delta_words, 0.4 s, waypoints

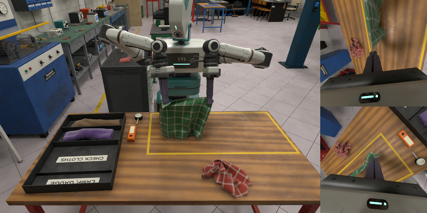R 15 492 832, 9 94 -33, -63 32 71, 2. L 228 494 822, 0 93 -36, 1 36 93, 2. Base. Camera 1535, -1 53 85, 100 2 0

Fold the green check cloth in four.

R right 1 down 25 away 34 tipaway 5 ccw 1 open 1 L down 24 away 34 tipaway 1 close 2 B500500500
